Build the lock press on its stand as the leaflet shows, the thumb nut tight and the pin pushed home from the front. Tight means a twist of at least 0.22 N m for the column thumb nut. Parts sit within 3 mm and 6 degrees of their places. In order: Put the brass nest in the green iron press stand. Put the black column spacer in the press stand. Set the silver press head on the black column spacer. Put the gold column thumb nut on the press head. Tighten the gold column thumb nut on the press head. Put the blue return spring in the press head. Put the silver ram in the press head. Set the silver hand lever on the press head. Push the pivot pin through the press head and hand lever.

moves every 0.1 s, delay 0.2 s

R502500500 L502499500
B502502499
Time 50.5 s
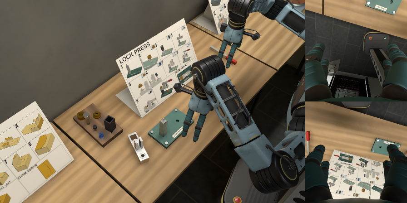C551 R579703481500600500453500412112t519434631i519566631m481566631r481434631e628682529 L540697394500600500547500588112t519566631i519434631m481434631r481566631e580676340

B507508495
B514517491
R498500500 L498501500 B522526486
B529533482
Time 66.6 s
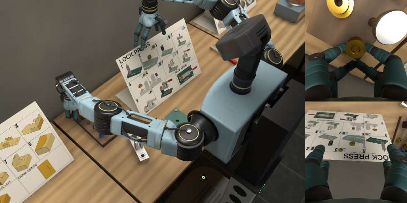C551 R502703504500600500432500426112t519434631i519566631m481566631r481434631e574671513 L419777460500600500482500402029t518521631i519476631m481494626r481505626e468704403

L505456500
L510440500t500477491i500536483m500515491r500485491e497468490
L519428500500502500500e498461485
L530425499500506500500e499460481
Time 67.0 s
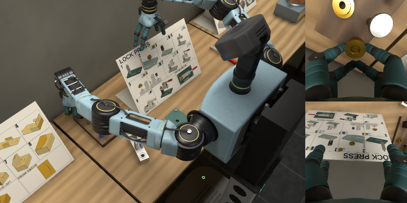C551 R501703504500600500432500426112t519434631i519566631m481566631r481434631e574671513 L419769460500600500483500402029t518521631i519476631m481494626r481505626e467701401

L545432499499514499500e500464476
L557444498499522499500e501470474
L569461499499529499500e501477475
L576476499499533499500e501484479
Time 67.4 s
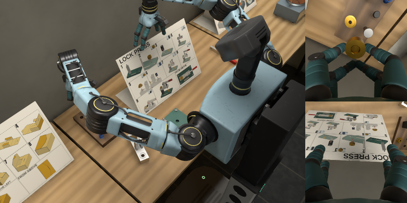C551 R502703504500600500432500426112t519434631i519566631m481566631r481434631e574672513 L430746460499600500473500404029t518521631i519476631m481494626r481505626e466687393

L581491500499535499500e501491486
L584502500499536499500e501495493
L584513501499536499500e501499500
L583519501499536499500e500501508
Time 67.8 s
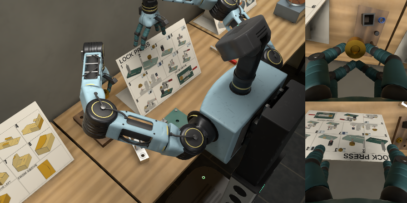C551 R502703504500600500432500426112t519434631i519566631m481566631r481434631e574671513 L455738460498600500440499420029t518521631i519476631m481494626r481505626e466680384

L582522501499536498500e501503515
L582524501499536498500e502503522
L581525500500536498500e504504528
L580525500500536499500e506504534
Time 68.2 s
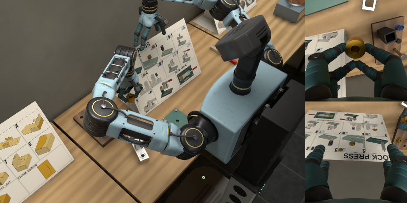C551 R502703504500600500432500426112t519434631i519566631m481566631r481434631e574671513 L482744460498600500412499452029t518521631i519476631m481494626r481505626e466680385

L580526499500536499500e509506540
L579527500499535499500e513508546
L573529500499531498500e516510547
L563531500500525498500
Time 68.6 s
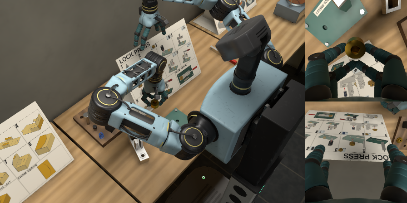C551 R502703504500600500432500426112t519434631i519566631m481566631r481434631e574671513 L509753461498600500400498491029t518521631i519476631m481494626r481505626e468681396

L546530500500516499500
L531527499500510499500
L519525498
L512525499
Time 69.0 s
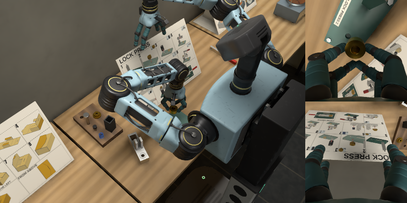C551 R502703504500600500432500426112t519434631i519566631m481566631r481434631e574671513 L528764461499600500402499518029t518521631i519476631m481494626r481505626e474684411

L507524499
L505522499
L503514499
hold
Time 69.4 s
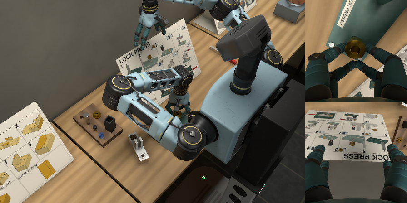C551 R502703504500600500432500426112t519434631i519566631m481566631r481434631e574671513 L532772461500600500402500521029t518521631i519476631m481494626r481505626e477689416

L501501499
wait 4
L499499499
L499500499
hold
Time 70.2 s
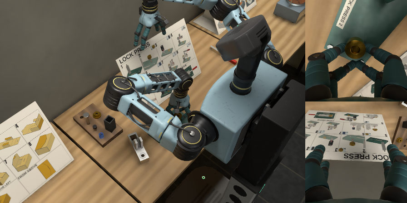C551 R502703504500600500432500426112t519434631i519566631m481566631r481434631e574671513 L533775461500600500402500521029t518521631i519476631m481494626r481505626e477691417

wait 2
L501499499
L502500498
L502502496
L502504496
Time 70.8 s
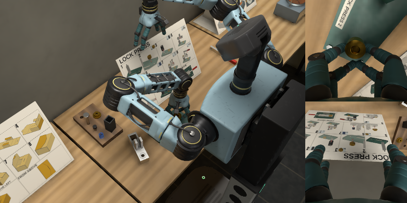C551 R502703504500600500432500426112t519434631i519566631m481566631r481434631e574671513 L532775461500600500402500521029t518521631i519476631m481494626r481505626e477691417

L501506497
L501506499
L501506500
L501506500
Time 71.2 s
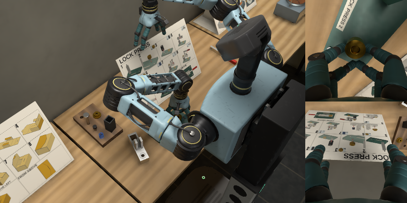C551 R502703504500600500432500426112t519434631i519566631m481566631r481434631e574671513 L533776460500600500402500521029t518521631i519476631m481494626r481505626e477692417

L501506499
hold
L500501499
hold
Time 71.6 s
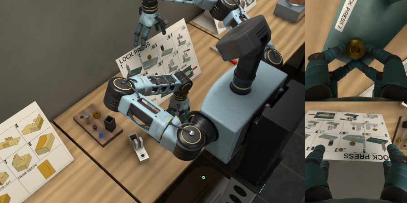C551 R502703504500600500432500426112t519434631i519566631m481566631r481434631e574671513 L533779460500600500402500521029t518521631i519476631m481494626r481505626e477693418

hold
Lt500489497i500519494m500508496r500492496
Lt500501500i500501500m500499500r500499500
Lt500502500i500498500m500498500r500502500
